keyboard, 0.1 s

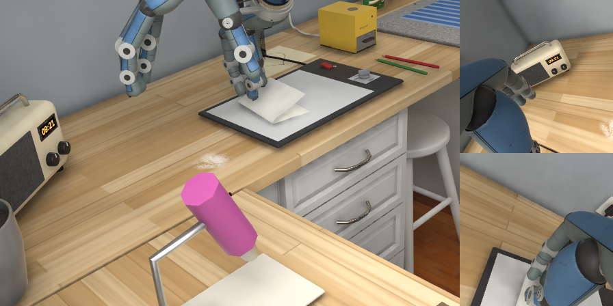R -21 546 1319, 0 100 1, -46 -1 89, 13, tips 27 54 198, 37 92 199, 7 95 199, -22 92 194. L -97 356 952, 0 100 0, 100 0 -8, 154, tips 27 17 196, 37 -167 198, 7 -168 200, -22 -169 194. Camera 1368, -5 47 88, 99 11 0

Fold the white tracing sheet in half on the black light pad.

R> d1 f3 w1 x3 thumb 0 3 0 index 0 -3 -1 ring 0 -3 0
